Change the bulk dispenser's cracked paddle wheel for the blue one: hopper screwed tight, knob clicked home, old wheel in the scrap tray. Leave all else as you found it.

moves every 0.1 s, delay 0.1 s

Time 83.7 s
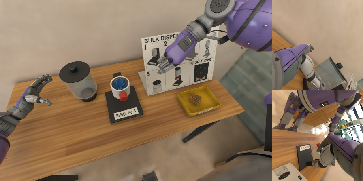C555 R525582332462589527442500418021t515522625i515572625m506544574r490540566e607539292 L410609329591500541541500409096t515536606i521370607m504370608r487369604e404585225 E478555

L534504514e512510503
L529503512
L524502510
L522502510
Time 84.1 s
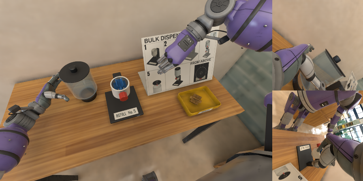C555 R525582332462589527442500418021t515522625i515572625m506544574r490540566e607539292 L422610334591500542542500409096t515536606i521370607m504370608r487369604e408588226 E478555

L520502509
L513501506
L504501502
hold
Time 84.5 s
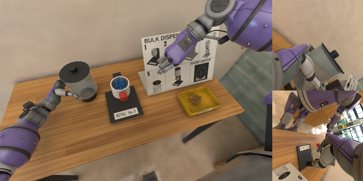C555 R525582332462589527442500418021t515522625i515572625m506544574r490540566e607539291 L430611338591500542542500409096t515536606i521370607m504370608r487369604e411590228 E478555

Lt500498503i500503503m500502503r500503503
Lt500492507i500509507m500508507r500508507
Lt500489509i500513510m500512510r500512510
Lt500490508i500513510m500513510r500512509
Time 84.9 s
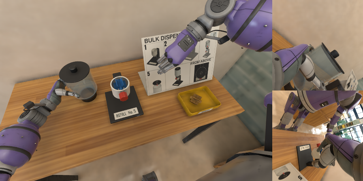C555 R525582332462589527442500418021t515522625i515572625m506544574r490540566e607539291 L430611338591500542542500409096t515530612i521378614m504377615r487376611e411590228 E478555

Lt500492505i500512508m500512508r500512508
Lt500495503i500498498m500507504r500511507
Lt500496503i500505502m500502500r500506504
Lt500493503i499511504m500503500r500502501
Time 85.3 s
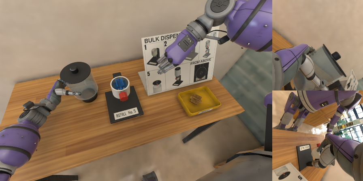C555 R525582332462589527442500418021t515522625i515572625m506544574r490540566e607539291 L430611338591500542542500409096t516522618i521383617m504386621r487388619e411590228 E478555

Lt501481506i499521507m500508501r500507502
Lt501476506i499520505m500510501r500508502
Lt501475507i500519505m500510502r500506502
L500499500t500467506i500522507m500513504
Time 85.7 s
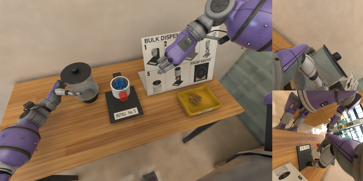C555 R525582332462589527442500418021t515522625i515572625m506544574r490540566e607539291 L430611338591500542542500409096t516520619i521391621m504390621r487391620e411590228 E478555

L500494500t500466506i500522507m500512504
L500486500t500465506i500523507m500513504
L499476500r501505501
L499467500500498500500
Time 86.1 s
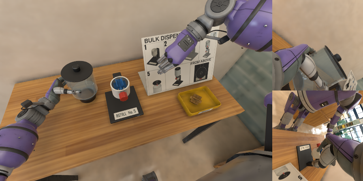C555 R525582332462589527442500418021t515522625i515572625m506544574r490540566e607539291 L430607338591500542542500409096t515519620i521390623m504391624r487390620e410589226 E478555

L503460499501492499500e480487481
L508456496501485499500e481488475
L513454494501480499500e490495474
L516452494501477499500e505507481
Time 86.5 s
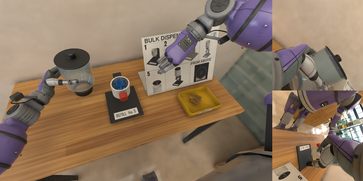C555 R525582332462589527442500418021t515522625i515572625m506544574r490540566e607539292 L433588338580500559559501420096t515519620i521391623m503391624r487391620e401584216 E478555

L518450494501475499500e519519489
L519453493501476499500e530525501
L520454493502475499500i499523506e540529512
L524458493502475499500e550529523
